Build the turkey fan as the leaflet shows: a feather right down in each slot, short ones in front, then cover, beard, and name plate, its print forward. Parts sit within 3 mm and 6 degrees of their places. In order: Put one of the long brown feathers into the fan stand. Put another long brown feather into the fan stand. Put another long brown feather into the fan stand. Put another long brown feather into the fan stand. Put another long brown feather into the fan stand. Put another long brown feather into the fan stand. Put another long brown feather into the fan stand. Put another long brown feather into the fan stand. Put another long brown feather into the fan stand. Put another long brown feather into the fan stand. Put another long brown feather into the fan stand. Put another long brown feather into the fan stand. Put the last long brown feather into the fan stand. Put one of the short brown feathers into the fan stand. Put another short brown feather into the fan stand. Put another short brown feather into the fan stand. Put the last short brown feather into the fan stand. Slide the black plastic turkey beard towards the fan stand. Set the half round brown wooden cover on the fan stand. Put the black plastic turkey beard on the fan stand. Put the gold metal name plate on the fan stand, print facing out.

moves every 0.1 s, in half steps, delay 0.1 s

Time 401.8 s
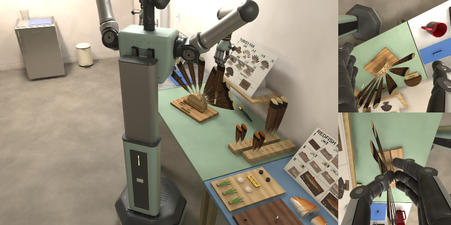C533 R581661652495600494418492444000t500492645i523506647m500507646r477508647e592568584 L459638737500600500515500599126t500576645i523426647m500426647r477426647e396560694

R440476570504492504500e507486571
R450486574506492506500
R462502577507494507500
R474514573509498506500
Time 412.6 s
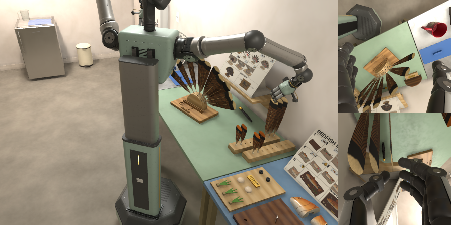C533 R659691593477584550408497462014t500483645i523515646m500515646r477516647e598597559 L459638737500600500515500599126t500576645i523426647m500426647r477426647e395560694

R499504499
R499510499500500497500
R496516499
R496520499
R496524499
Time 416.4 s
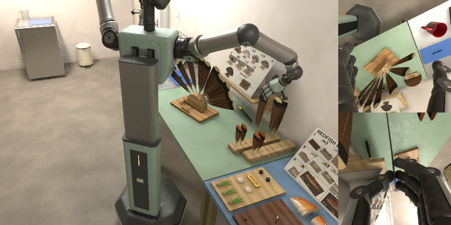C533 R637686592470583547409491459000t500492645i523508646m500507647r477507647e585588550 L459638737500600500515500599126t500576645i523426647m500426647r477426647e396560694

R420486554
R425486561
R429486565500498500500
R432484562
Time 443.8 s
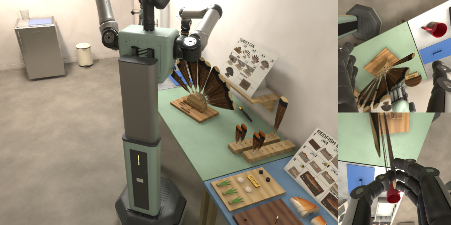C533 R525683739489599495422488438000t500493645i523506646m500507647r477506646e569593678 L458638737500600499515500599126t500576645i523426647m500426647r477426647e395560694

R504504493
R506506494
R504506493
R504508493
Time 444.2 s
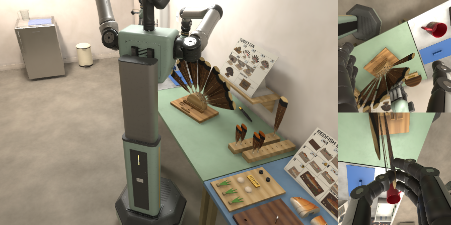C533 R526684738489599495422488438000t500493645i523506646m500507647r477506646e570594678 L458638737500600499515500599126t500576645i523426647m500426647r477426647e395560694

R503508491
R500498497500500500500
hold
hold
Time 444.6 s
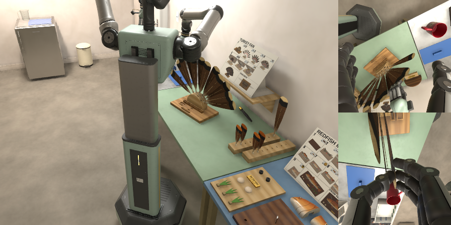C533 R526684738489599495422488438000t500493645i523506646m500507647r477507646e570594678 L458638737500600499515500599126t500576645i523426647m500426647r477426647e395560694

hold
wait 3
R500498494
R501496493
R504494493501500501500
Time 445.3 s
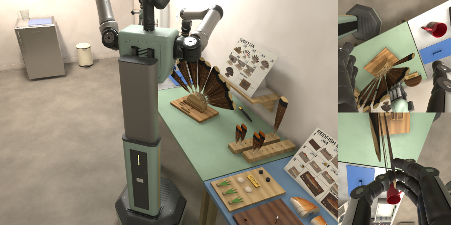C533 R526684738489599495422488438000t500493645i523506646m500507647r477507646e571594677 L458638737500600499515500599126t500576645i523426647m500426647r477426647e395560694

R506494491503500503500
R506496491m500489495
R504500493
R503506494
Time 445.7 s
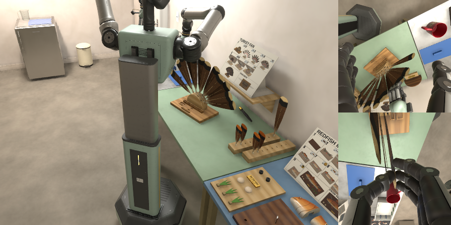C533 R527684737488599496423488438000t500493645i523506646m500507647r477507646e573594676 L458638737500600499515500599126t500576645i523426647m500426647r477426647e395560694

R503508494
R504508493
R504506493
R503506491
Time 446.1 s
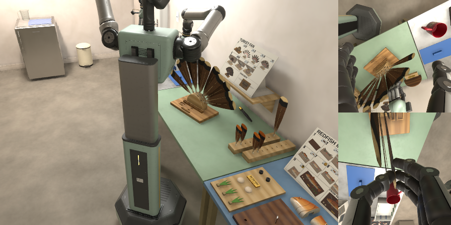C533 R527685736488599496423488438000t500493645i523506646m500507647r477507646e574595676 L458638737500600499515500599126t500576645i523426647m500426647r477426647e395560694

R503506491
R504506493
R504506493
R504508493
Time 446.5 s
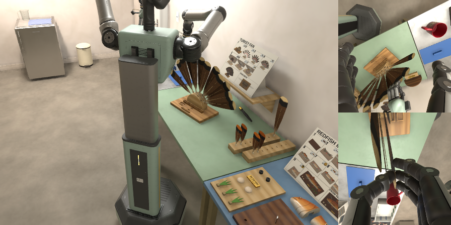C533 R528686735488599496423488438000t500493645i523506646m500507647r477507646e575596675 L458638737500600499515500599126t500576645i523426647m500426647r477426647e395560694

R504508493
R504506493
R504506493
hold
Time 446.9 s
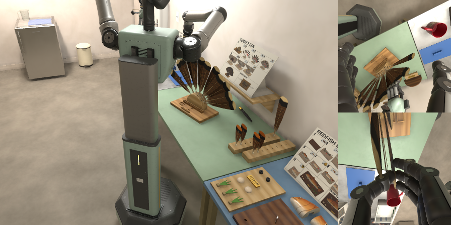C533 R529688734488599496423488438000t500493645i523506646m500507647r477507646e576597675 L458638737500600499515500599126t500576645i523426647m500426647r477426647e395560694

R501504493
hold
hold
R503498497
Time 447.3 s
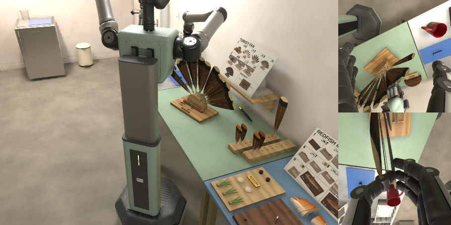C533 R528688734488599497423488438000t500493645i523506646m500507647r477507646e576597675 L458638737500600499515500599126t500576645i523426647m500426647r477426647e395560694

hold
hold
hold
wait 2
Rt500505498i500499499m500494497r500498499
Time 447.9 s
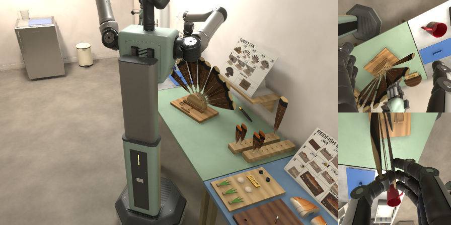C533 R529688734488599496423488438000t500493645i523506646m500507647r477507646e576597675 L458638737500600499515500599126t500576645i523426647m500426647r477426647e395560694

Rt500501500i500499500m500499500r500499500
Rt500499500i500501500m500501500r500501500
Ri500501500
Rt500499500i500502500m500501500r500501500
Rt500499500m500501500r500502500
Rt500495500i500505500m500505500r500505500
Rt500490499i500508500m500508499r500508500
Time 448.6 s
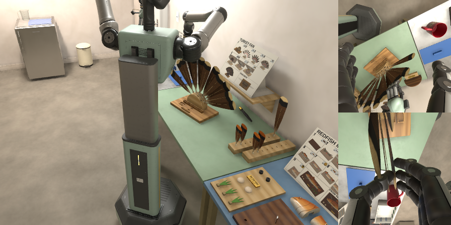C533 R529688734488599496423488438001t500490645i523508646m500509647r477509647e576597675 L458638737500600499515500599126t500576645i523426647m500426647r477426647e395560694

Rt500492500r500506500
Rt500495500m500504500
hold
hold
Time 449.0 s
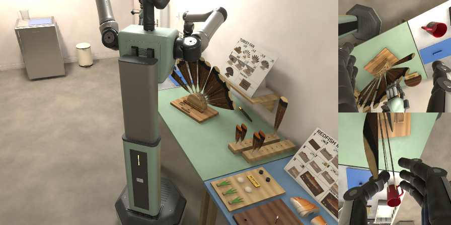C533 R529688734488599496423488438016t500482645i523516646m500516647r477516647e576597675 L458638737500600499515500599126t500576645i523426647m500426647r477426647e395560694

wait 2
R499490499
R496478501
R493464504
R493454502503500500500
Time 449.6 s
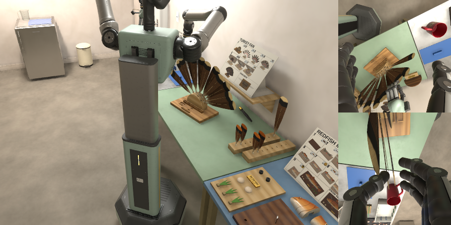C533 R528685735488599496423488438016t500482645i523516646m500516647r477516647e575596675 L458638737500600499515500599126t500576645i523426647m500426647r477426647e395560694

R500446492507500504500
R512444479513502507500
R533454460521504512500
R544464446527504515500
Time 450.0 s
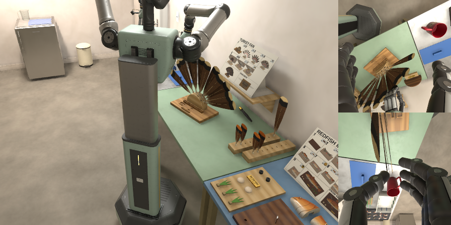C533 R529674733484599504422490438016t500482645i523516646m500516647r477516647e579591670 L458638737500600499515501599126t500576645i523426647m500426647r477426647e395560694

R550470437530502518500
R549470436531502519500e600530377
R549472433530504518500
R550474431530504518500
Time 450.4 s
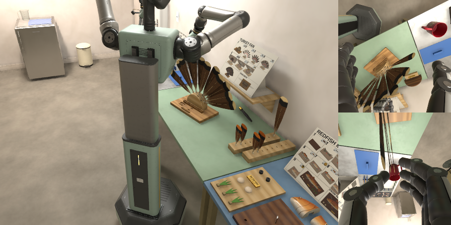C533 R541667719471591529422495438016t500482645i523516646m500516647r477516647e607597639 L459638737500600499515500599126t500576645i523426647m500426647r477426647e395560694

R553476429529504517500
R558480423526504517500
R561486420521506512500
R562492421519506510500
